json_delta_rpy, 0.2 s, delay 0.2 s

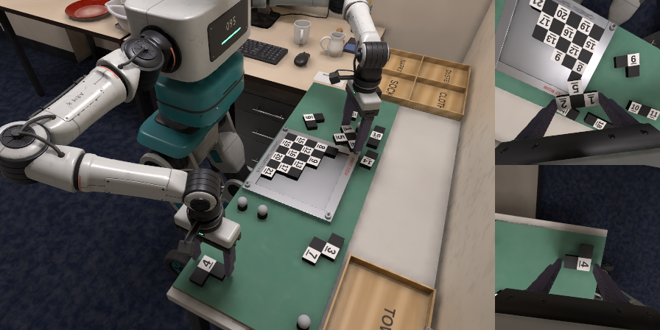R 327 -437 48, -1 0 -100, -100 1 1, 77. L 498 84 93, 0 1 -100, -56 83 0, 100. Base. Camera 586 -760 788, -32 62 -72, 89 45 -1

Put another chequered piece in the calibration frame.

{"left": {"position": {"x": -1.4, "y": -14.6, "z": -1.3}, "rotation": {"roll": 0.2, "pitch": 0.1, "yaw": -7.9}, "grip": 0.74}}
